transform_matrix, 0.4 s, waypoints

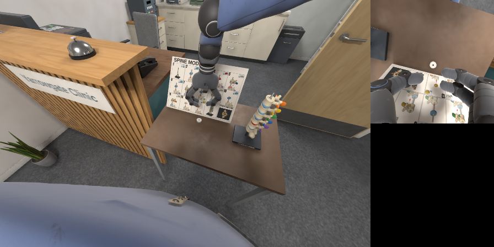R 586 157 147, 0 0 -100, -28 96 0, 36, tips 0 -30 158, 15 28 160, -15 28 160. Base. Camera 125 31 575, 57 27 -78, 43 -90 0
matrix: -0.960 -0.281 -0.001 0.586 -0.281 0.960 -0.003 0.157 0.002 -0.002 -1.000 0.147; gripper: 0.036; thumb: 0.000 -0.030 0.158; index: 0.015 0.028 0.160; middle: -0.015 0.028 0.160
base: 0.000 0.000 0.000

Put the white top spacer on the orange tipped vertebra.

matrix: -0.971 -0.240 0.001 0.598 -0.240 0.971 0.000 0.163 -0.001 0.000 -1.000 0.002
